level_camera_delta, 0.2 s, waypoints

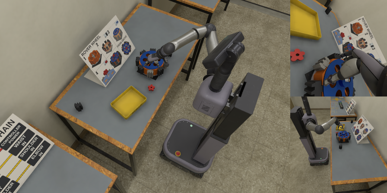R 53 1161 906, 1 100 6, -99 0 12, 55, tips 13 -7 104, 12 85 105, 6 36 63, -8 34 55. Base. Camera 2104, 1 87 50, 100 -1 0

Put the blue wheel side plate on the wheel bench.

R501485560495500500499t500500500i500500501m500501499r500500500 B500500500
